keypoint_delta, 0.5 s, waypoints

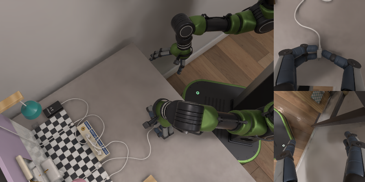R 118 1007 548, -46 88 -8, -85 -41 32, 126, tips 0 -75 146, 12 74 147, -12 74 147. L 56 877 222, -16 98 -14, -54 3 84, 9, tips 0 14 129, 12 -12 130, -12 -12 130. Camera 1684, -2 92 38, 100 2 0

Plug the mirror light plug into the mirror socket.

R500500500 L413505565412429410413429421t500499500i500502499m500502499
